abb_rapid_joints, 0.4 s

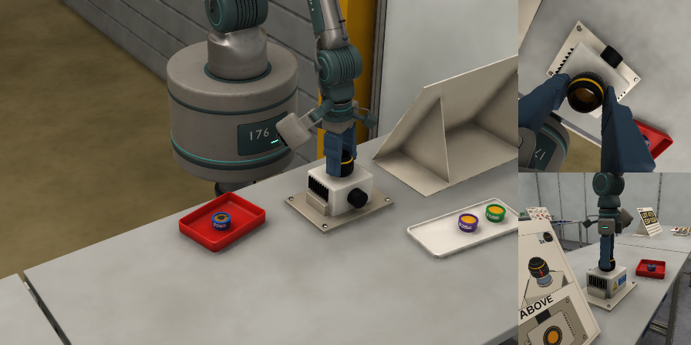R joints 2 30 120 0 29 151, 495 -14 108, 1 0 -100, 45 -89 0, 55. Torso joints 255. Base. Camera 1738 -910 1082, -73 42 -54, 50 86 -1
MoveAbsJ [2.1,30.1,119.9,0.4,29.4,150.8], vmax, fine, tool0;
g_MoveTo 54.8;
Set_torso [255.0];
Set_base [0.0,0.0,0.0];

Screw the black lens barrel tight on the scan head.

MoveAbsJ [2.8,29.6,120.9,-0.5,29.4,166.4], vmax, fine, tool0;
g_MoveTo 45.5;
Set_base [0.0,-0.1,0.0];
